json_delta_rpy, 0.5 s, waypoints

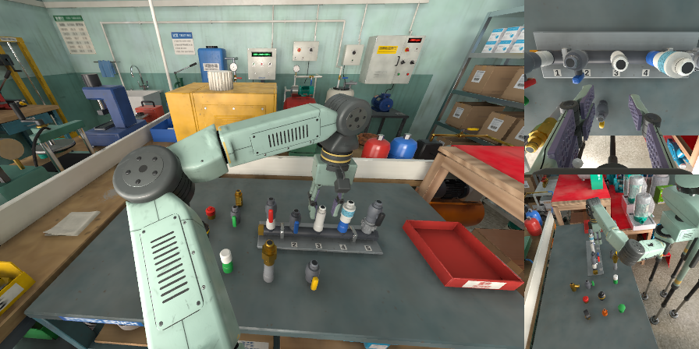R 622 -155 169, -1 0 -100, -5 -100 0, 46. Base. Camera 245 1 515, 84 1 -54, 2 -100 0

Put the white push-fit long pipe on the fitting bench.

{"arm": {"position": {"x": 41.1, "y": -12.2, "z": -27.1}, "rotation": {"roll": 0.0, "pitch": -0.4, "yaw": 0.0}}}
